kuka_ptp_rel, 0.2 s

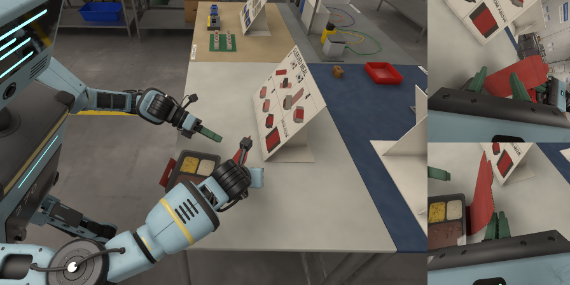R joints 117 4 -77 49 102 -58 -48, 694 85 1004, 25 67 -70, 97 -14 22, 3. L joints 66 45 -31 127 24 -71 -91, 595 235 994, 90 -16 -41, 18 -71 68, 50. Torso joints 382. Base. Camera 633 -389 1593, -5 71 -70, 100 9 1

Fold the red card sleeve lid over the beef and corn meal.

R: PTP_REL {A1 0.02, A2 -0.02, A3 -0.03, A4 0.04, A5 -0.03, A6 0.01, A7 0.06}
R: GRIP(6.8)
L: PTP_REL {A1 -0.05, A2 0.06, A3 0.05, A4 0.04, A5 0.03, A6 0.04, A7 0.01}
SET_base({forward -7.8, left 0.9, turn_left 0.00})
